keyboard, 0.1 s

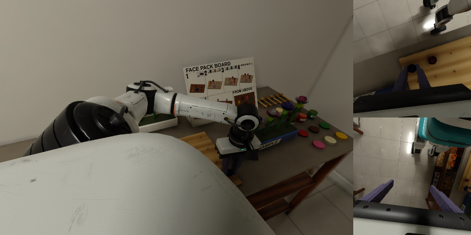R 305 229 -149, 0 100 0, -36 0 93, 128. L 192 554 367, 0 100 0, -98 0 -19, 27. Base. Head 69 39. Camera 602, 0 63 78, 100 0 0

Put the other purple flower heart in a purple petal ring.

L> a7 r18 w7 x27
